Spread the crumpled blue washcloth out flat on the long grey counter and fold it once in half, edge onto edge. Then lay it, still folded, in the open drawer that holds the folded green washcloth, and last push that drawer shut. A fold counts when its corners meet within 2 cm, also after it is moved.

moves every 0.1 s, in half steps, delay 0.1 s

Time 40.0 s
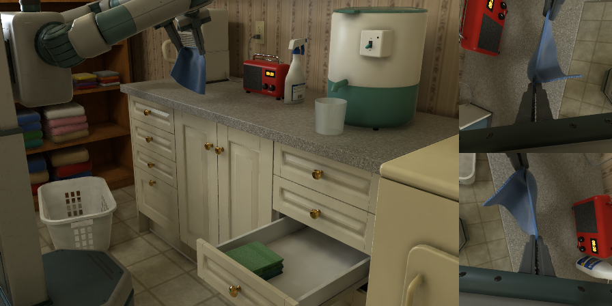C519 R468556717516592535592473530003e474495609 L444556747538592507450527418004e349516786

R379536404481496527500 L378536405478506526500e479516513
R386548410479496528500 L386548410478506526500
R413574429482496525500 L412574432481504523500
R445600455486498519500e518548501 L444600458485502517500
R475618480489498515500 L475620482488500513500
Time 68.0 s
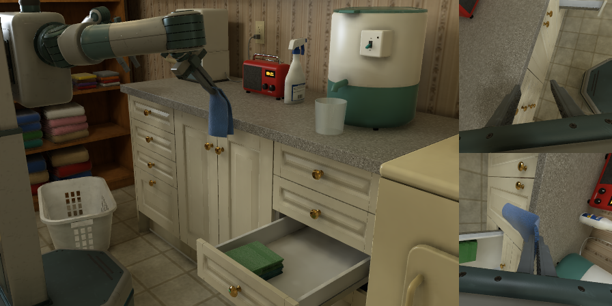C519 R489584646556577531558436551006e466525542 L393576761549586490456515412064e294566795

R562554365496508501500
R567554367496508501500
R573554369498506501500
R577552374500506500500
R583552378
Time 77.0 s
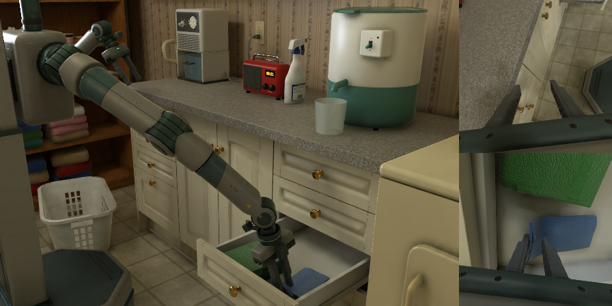C519 R538710535524597501577480560027e457588541 L393591761549586490456515412064e295581795

R471442486492500507500
R477402496504500490500
R480378508518500475500
R483364517526500468500
R485358521530500467500
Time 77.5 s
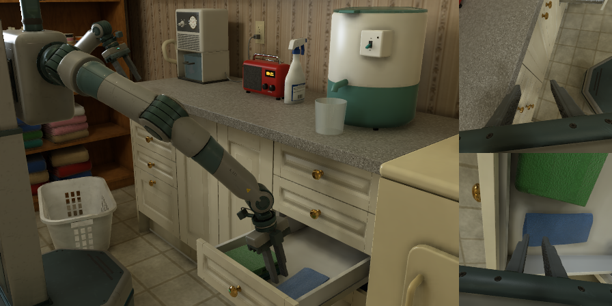C519 R533694534529596504576475560027e453570527 L393591761549586490456515412064e295581795

R487378522525500471500
R491418515518498480500
hold
hold
R499494503502500499500
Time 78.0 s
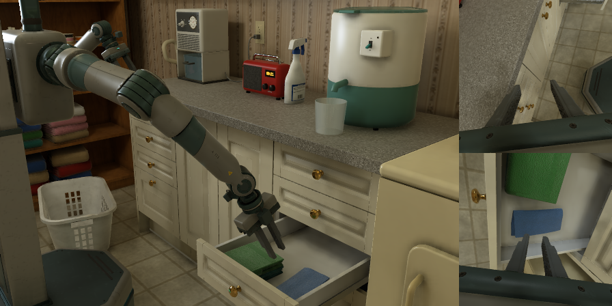C519 R532678537542590514571458556027e445557517 L393591761549586490456515412064e295581795

hold
hold
hold
R535494518502500495472
R571490538503502492500
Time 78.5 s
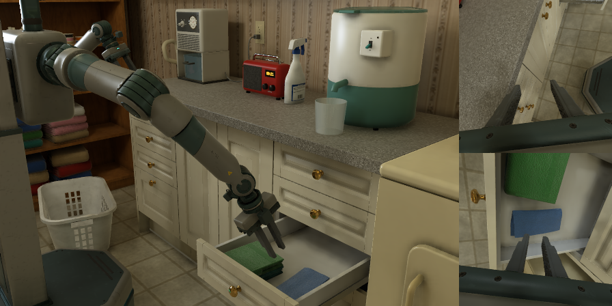C519 R533678537542590515571458556010e445557517 L393591761549586490456515412064e295581795

R603486553504502488500
R614484558506502487500
R618482558505502485500
R618484558505504485500e551558568
R618482558505504485500e555556577
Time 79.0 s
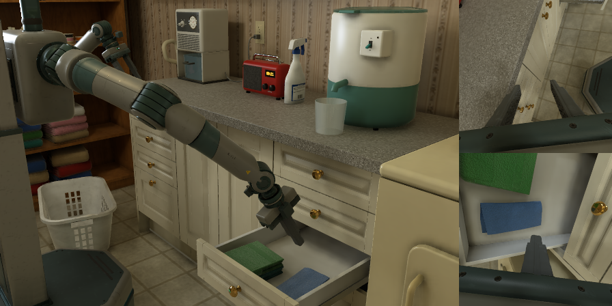C519 R555676548549585517568450553000e453568527 L393591761549586490456515412064e295581795

R618482558505504485500
R619480560505502485500
R613482556505502485500
R581488541
R543492521501502493500
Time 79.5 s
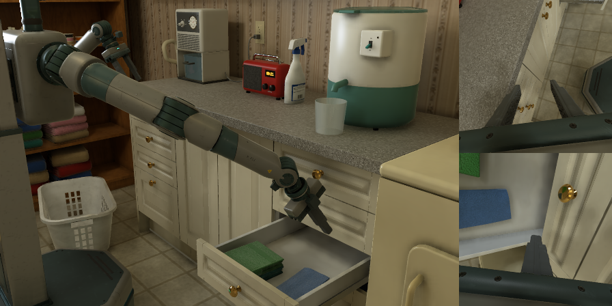C519 R577673560556580520564442551000e463580545 L393591761549586490456515412064e295581795

R514496507500502496500
hold
R498496501
hold
hold
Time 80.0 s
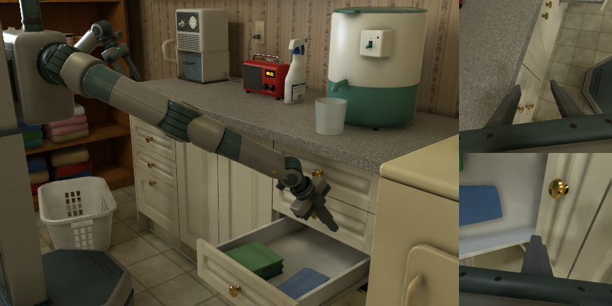C519 R580673560558579519564441550000e464581547 L393591761549586490456515412064e295581795

hold
R498494501
hold
hold
hold
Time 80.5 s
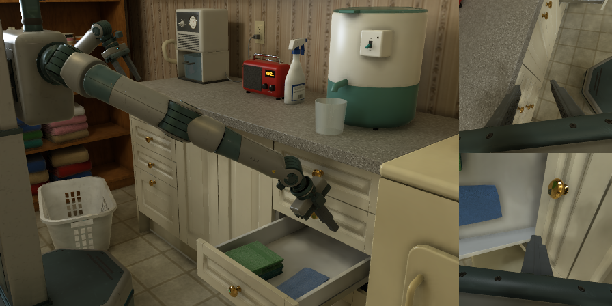C519 R580673560558579519564441550000e464581547 L393591761549586490456515412064e295581795

hold
R496502501e502506506 L496506500e498506501
R496514501e502518506 L496518500e498518501
R496532501e502534506 L496534501e498534501
R498548501e503552507 L498550501e500550500
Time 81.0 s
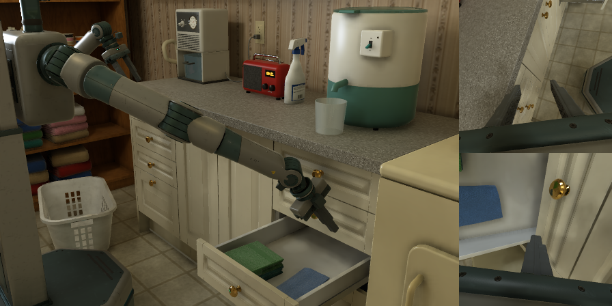C519 R579675561558579519564441550000e464583547 L393594761549586490456515412064e294583795

R498562501e503566512 L498564501e497562499
R498560501e502568510 L498562501e497562499
R497558499e501564508 L497558499e497558499
R497552499e502560506 L496554501e500556500
R497552499e502558506 L496554500e502558499
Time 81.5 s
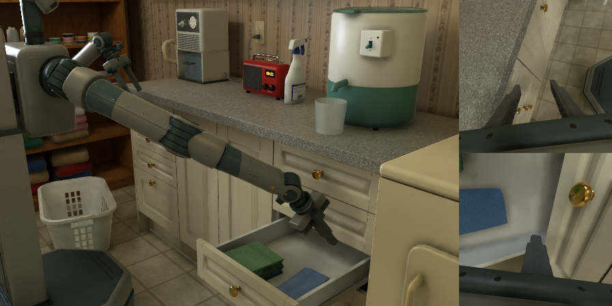C519 R579687560558579519564441550000e464595548 L393606761549586490456515412064e294595795

R498550501e501556504 L498552501e502556499
R498548501e501556504 L498552501e502556499
R498548501e502556506 L498552501e502554499
R498546501e501552504 L497548499e502552499
R498548501e502554506 L497550499e502552499
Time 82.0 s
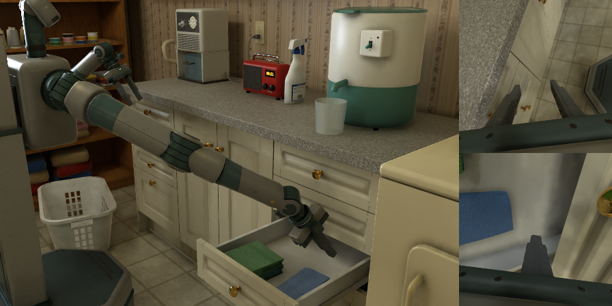C519 R579698561558579519564441550000e464606548 L393617761549586490456515412064e294605795

R498546501e501552504 L497548499e503552501
R497546499e501552502 L498550501e503554501
R498546501e501552502 L498548501e503554501
R497540499e501548497 L498542501e505552502
R498530501e500538496 L498532501e507542501
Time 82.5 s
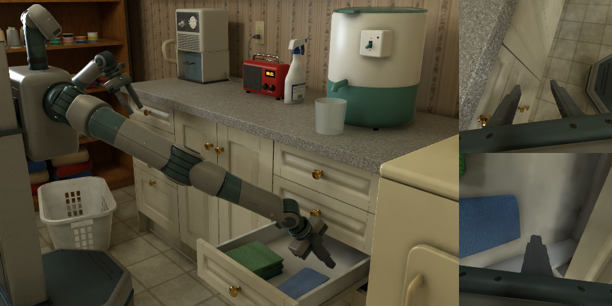C519 R579708561558579519564441550000e464616548 L393626761549586490456515412064e294616795

hold
hold
hold
hold
hold
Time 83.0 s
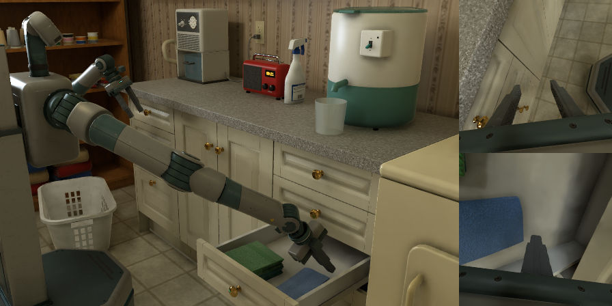C519 R579710560558579519564441550000e464618547 L393629761549586490456515412064e295618795

R498502501
R496506501
R496510501
R496510501
R498510501
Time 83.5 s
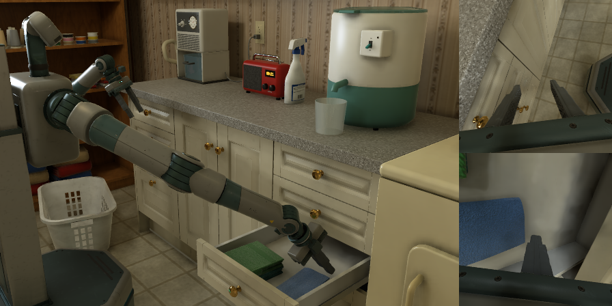C519 R579712561558579519564441550000e464619548 L393629761549586490456515412064e295619795

R496510501
R496512500
R496512500
R496512500
R496512501
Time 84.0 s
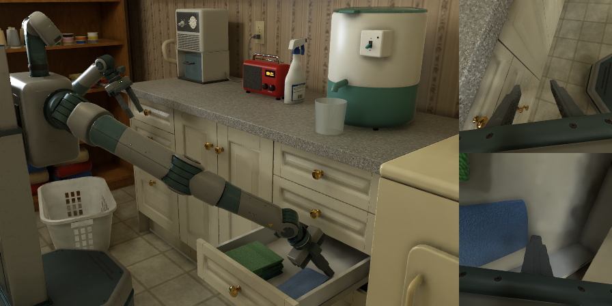C519 R579715561558579519564441550000e464622549 L393629761549586490456515412064e295619795

R498496501
hold
hold
hold
hold
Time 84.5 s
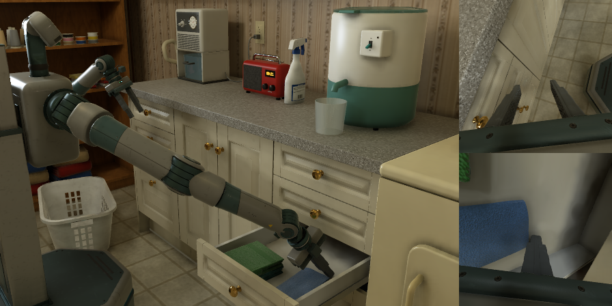C519 R579715561558579519564441550000e464622549 L393629761549586490456515412064e295619795

hold
R494496496
R490496491
R486496486
R483496485
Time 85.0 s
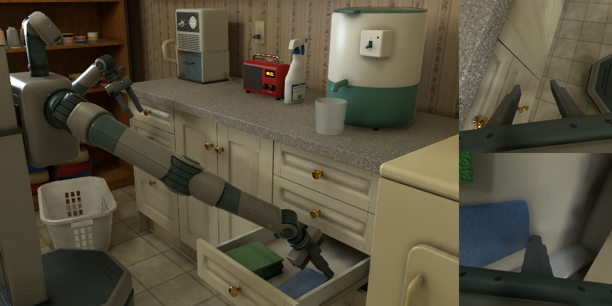C519 R578715560558579519564441550000e463621547 L393629761549586490456515412064e295619795

R483496485
R484496487
R484494487
R486494486
R487496490
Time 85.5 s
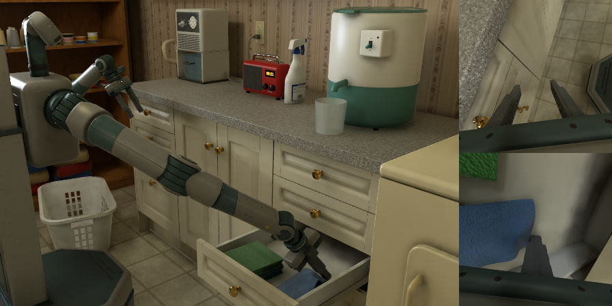C519 R575714557558579519564441550000e462619543 L393629761549586490456515412064e295619795

hold
hold
R497496499
hold
hold
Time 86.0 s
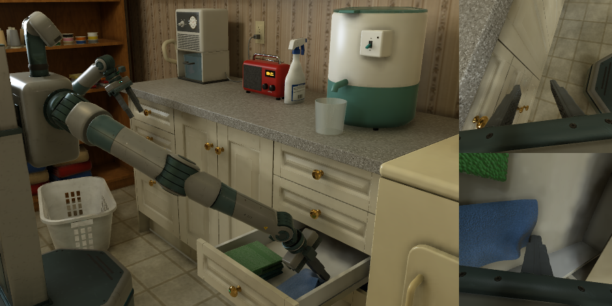C519 R574714556558579519564441550000e461619542 L393629761549586490456515412064e295619795

hold
R501494502
R501490504
R501484504
R499482503
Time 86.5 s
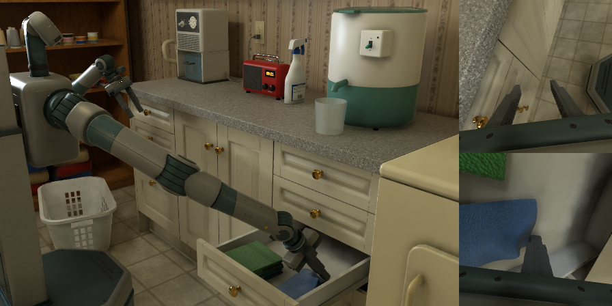C519 R575714556558579519564441550000e461618542 L393629761549586490456515412064e295619795

R497484499
hold
hold
hold
R494494496
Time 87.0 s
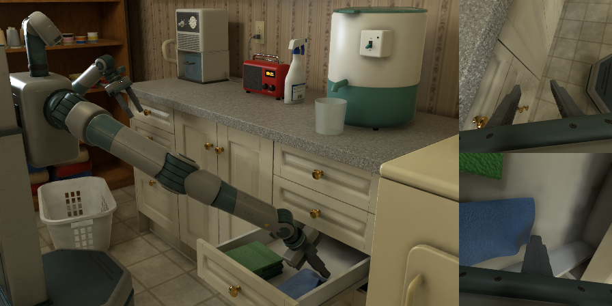C519 R575712556558579519564441550000e461617541 L393629761549586490456515412064e295619795

R487494490
R481494484
R477496479
R476496477
R476496477
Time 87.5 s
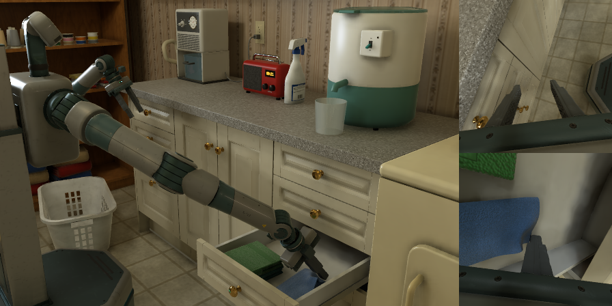C519 R572712553558579519564441550000e459615537 L393629761549586490456515412064e295619795

R476496477
R475496476
R476496477
R475496476
R478496477
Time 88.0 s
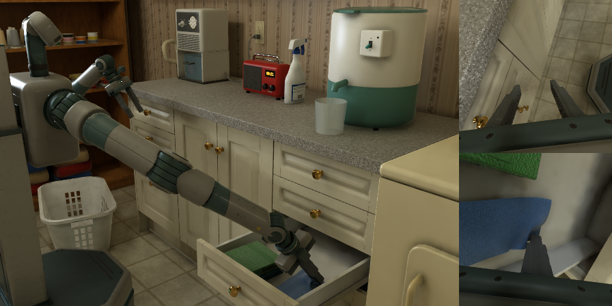C519 R567712548558579519564441550000e456613532 L393629761549586490456515412064e295619795

R476496477
hold
R489496489
hold
hold
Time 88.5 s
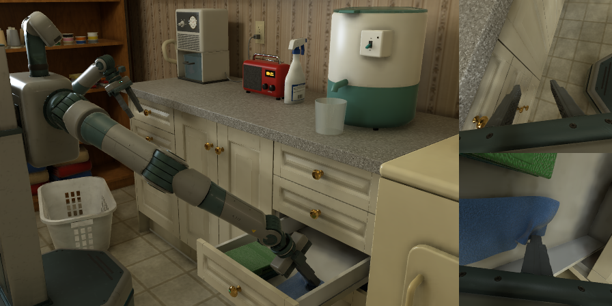C519 R564712545558579519564441550000e454611530 L393629761549586490456515412064e295619795

hold
R498496501
R501496502
R509496511
R517498521
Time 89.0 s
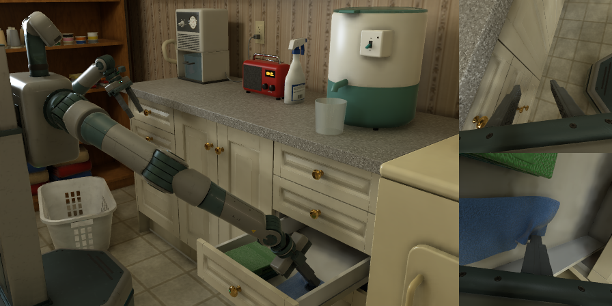C519 R565712546558579519564441550000e454611530 L393629761549586490456515412064e295619795

R525498529
R528498532
R530496531e526518537
R531496533e525514540
R531496533
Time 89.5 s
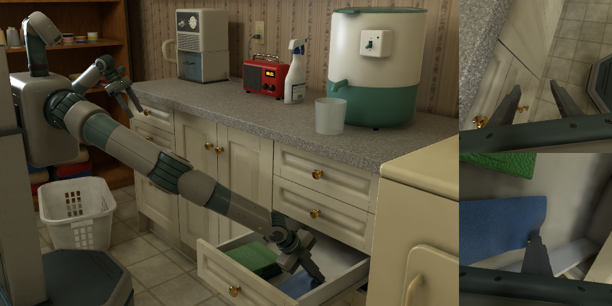C519 R570712551558579519564441550000e457614534 L393629761549586490456515412064e295619795

R528498532
R520498524
hold
hold
hold
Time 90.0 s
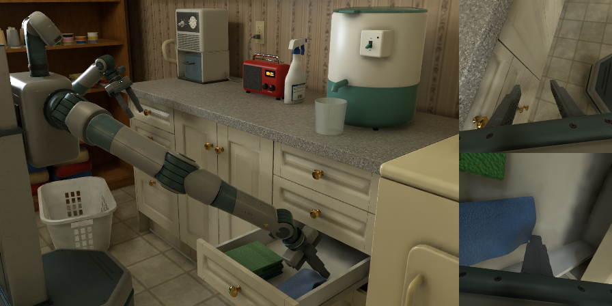C519 R574712556558579519564441550000e461617541 L393629761549586490456515412064e295619795

hold
R500472500
R498448501
R486422493
R468410485
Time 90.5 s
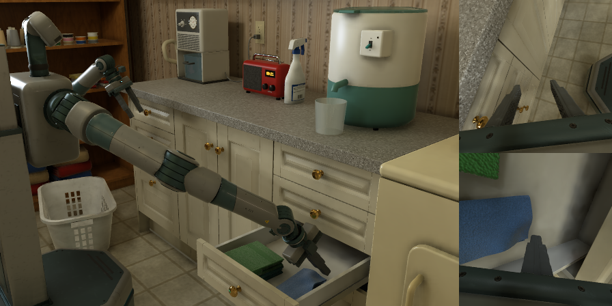C519 R574706556558579519564441550000e460612538 L393629761549586490456515412064e295619795

R452402476
R437402472
R419410466499500503500
R401424462496500506500
R387434459495500509500
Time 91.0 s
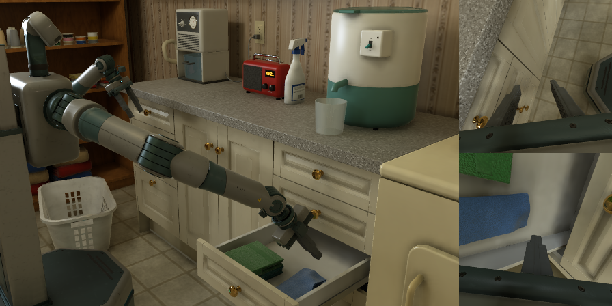C519 R562689550558580518564442550000e449595521 L393629761549586490456515412064e295619795

R380442458494500511500
R377446457492498512500e417430434
R382452459492498512500e419436444
R413464470
R448480484
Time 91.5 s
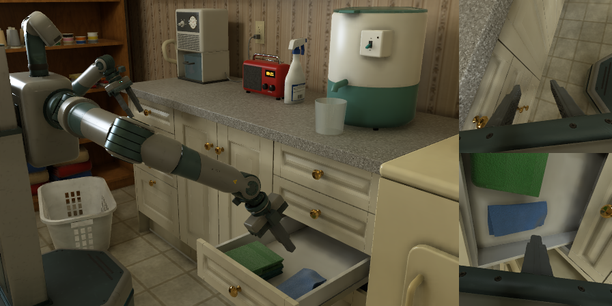C519 R540679542552584514568449553000e434581508 L393629761549586490456515412064e295619795

hold
hold
hold
hold
hold
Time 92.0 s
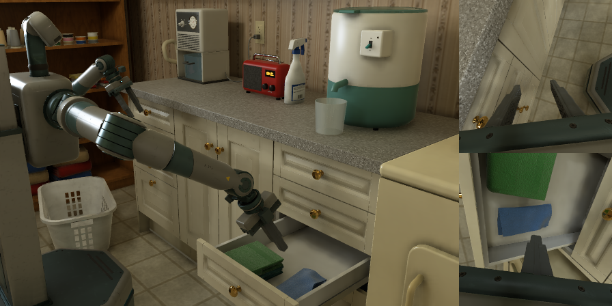C519 R537678541551585514568450554000e432580507 L393629761549586490456515412064e295619795

Re506494504
Re510482509
hold
R497498499e513482510
Re510482509
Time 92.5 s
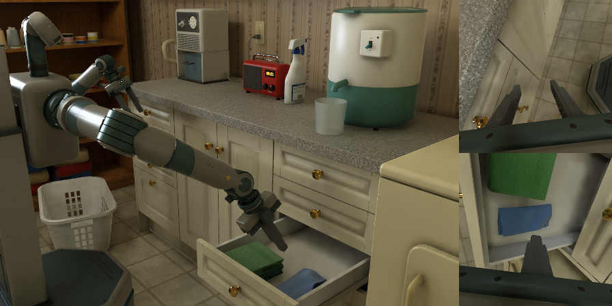C519 R537678541551585514568450554000e433577508 L393629761549586490456515412064e295619795

Re513476512
hold
Re511480511
Re514478514
hold
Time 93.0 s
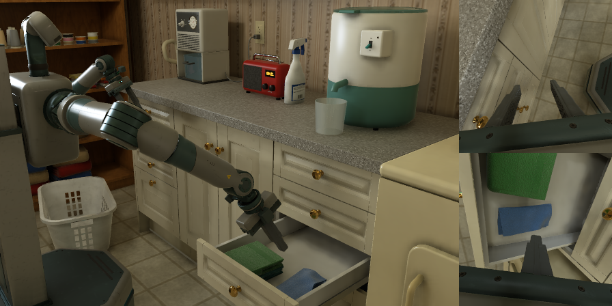C519 R537678541551585514568450553000e435573511 L393629761549586490456515412064e295619795

Re515476516
Re515478516
Re515478516
Re516476517
Re516478517
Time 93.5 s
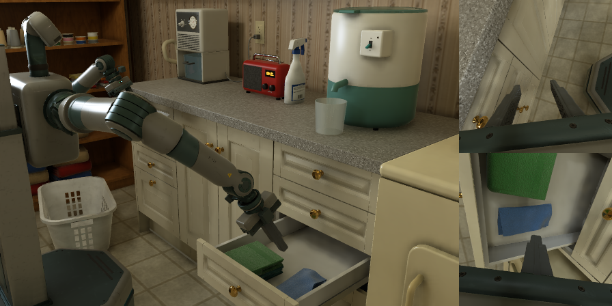C519 R537678541551585514568450554000e438568513 L393629761549586490456515412064e295619795

Re519476520
Re519478520
Re519478520
Re517478521
Re517480521
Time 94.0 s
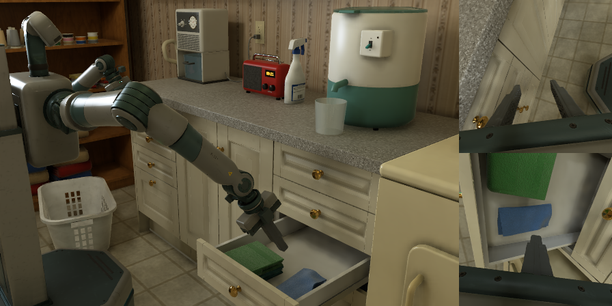C519 R537678541551585514568450554000e441563517 L393629761549586490456515412064e295619795

hold
Re516484519
hold
Re517482521
hold
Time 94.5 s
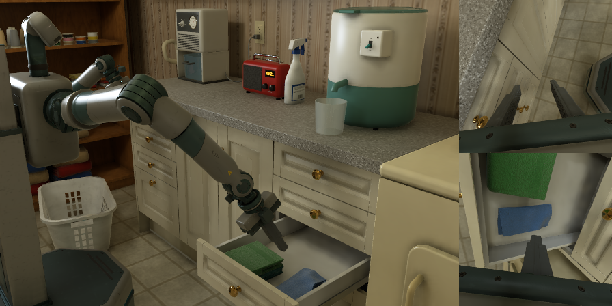C519 R537678541551585514568450554000e444560521 L393629761549586490456515412064e295619795

Re514486518
hold
Re513490516
R474498506504502494500
R432496514511502485500
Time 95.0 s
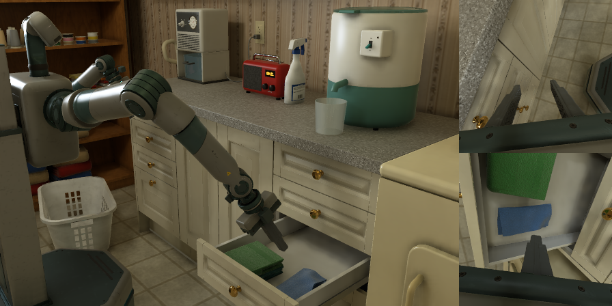C519 R537678541552584514568449553000e446557524 L393629761549586490456515412064e295619795

R392496522516502474500
R366492526520502468500e464460486
R356492528521504468500e467476483
R354492529523504467500e468496474
R357492530523504467500e475516471
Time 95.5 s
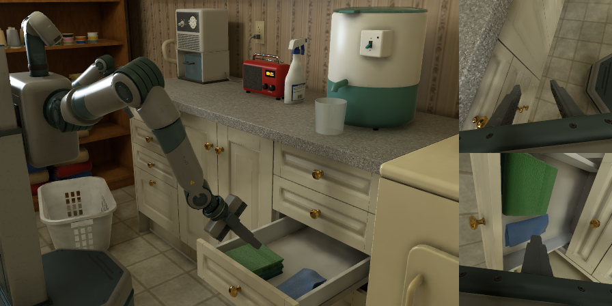C519 R513678546567571522557431545000e440550522 L393629761549586490456515412064e295619795

R357492530523502467500
R361502519522502469500
R372520502518502475500
R392546488512502482500
R420574478
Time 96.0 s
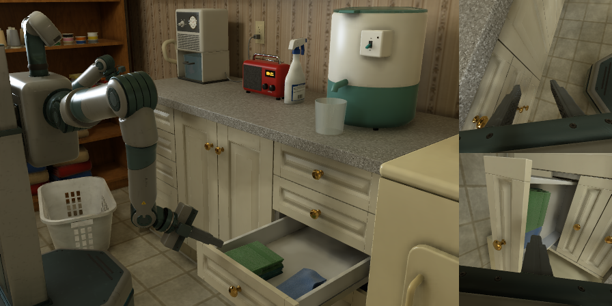C519 R486680548579553529544416533000e439560516 L393629761549586490456515412064e295619795

R457586485
R494582500
R520562518
R538536530
R545516536
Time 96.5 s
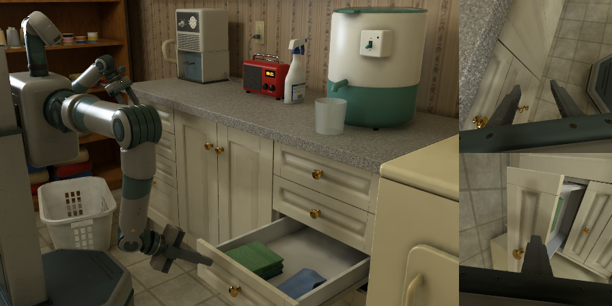C519 R484694549581551530542415532000e441577514 L393629761549586490456515412064e295619795

R547504537
R554500543
R567498555
R586498569
R595498576
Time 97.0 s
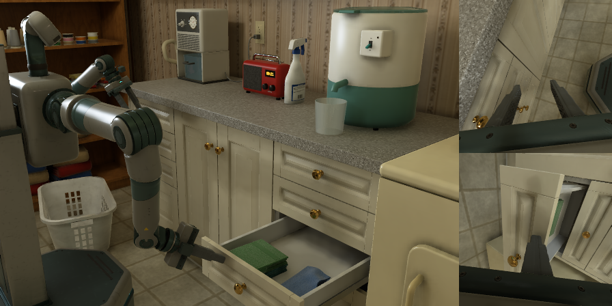C519 R496695558581552529542415533000e441579514 L393629761549586490456515412064e295619795

R598498577
R595498576
R595496576
R595496576
R595496576
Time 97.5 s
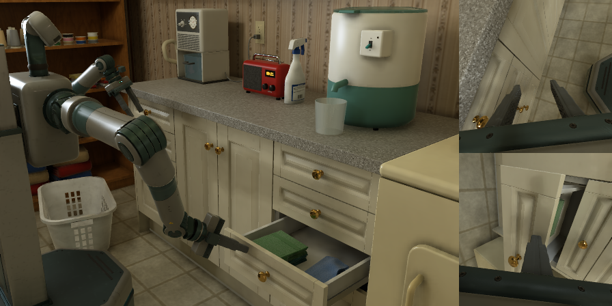C519 R515695573580552529543416533000e443587515 L393629761549586490456515412064e295619795

R595496576
R595496576
R595496576
R595496576
R595496576
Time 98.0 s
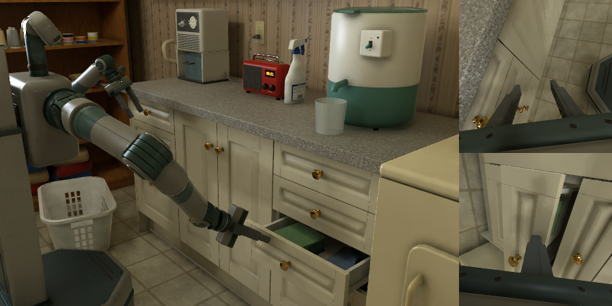C519 R534695588580552529543416533000e446600519 L393629761549586490456515412064e295619795

R585496567e529562540
R567496553e530536537
R545496538e531514535
R533496530e534502536
R530496527e533490534
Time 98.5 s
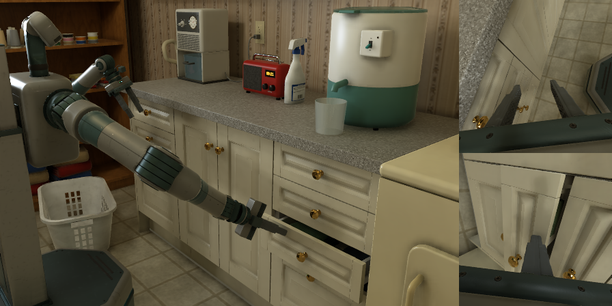C519 R547696598580552529542416533000e452607526 L393629761549586490456515412064e295619795

R533496528e538490541
R529496525e531488533
R519494516e523492525
hold
hold
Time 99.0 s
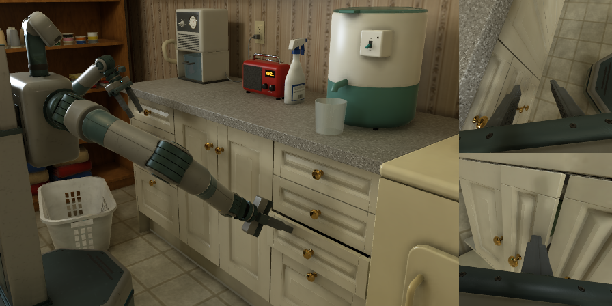C519 R552695602580552529542416533000e457605531 L393629761549586490456515412064e295619795

hold
hold
R501496502
R504494505
R507494508
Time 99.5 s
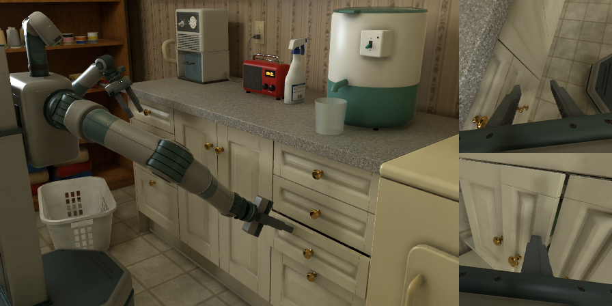C519 R552695602580552530542416533000e458605532 L393629761549586490456515412064e295619795

R510494509
R511494511e513500516
R511494511e513498516
R511494511e513496516
R510498509e510498513
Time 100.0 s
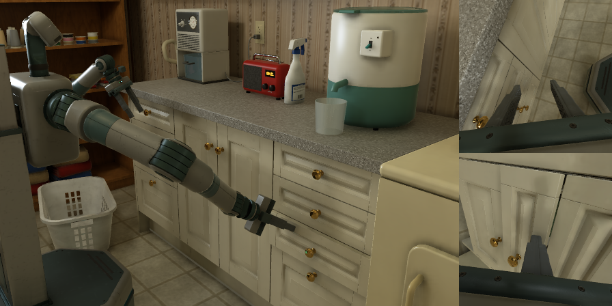C519 R555695604581551530542415533000e459604534 L393629761549586490456515412064e295619795

R510500509e510500513
R510498509e512502514
R510498509e514498518
R510498509500498500500e514500518
R511496511e514498518
